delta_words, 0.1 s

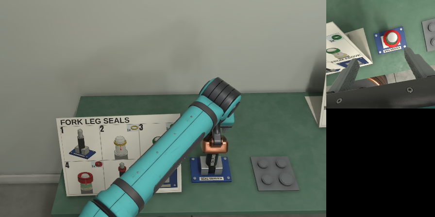R 126 742 619, 0 93 36, 100 0 -1, 84. Base. Camera 1041, -1 72 69, 100 2 0

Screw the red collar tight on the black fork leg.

R left 6 up 11 near 7 tipaway 4 B500500500
